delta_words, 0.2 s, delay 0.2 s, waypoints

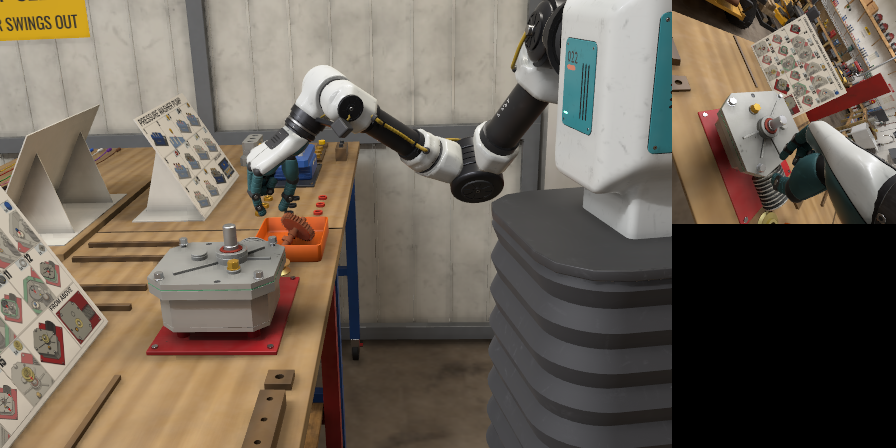R -127 368 1178, -8 98 19, -91 0 -42, 11, tips 15 28 124, 15 66 126, 6 43 74, -10 40 66, -21 39 59. Base. Camera 1442, -1 32 95, 100 4 0

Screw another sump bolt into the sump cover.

R left 1 down 9 away 1 tipaway 4 ccw 34 tipleft 4 open 1t500500500i500501500m500500500r500500500l501500500 B500500500
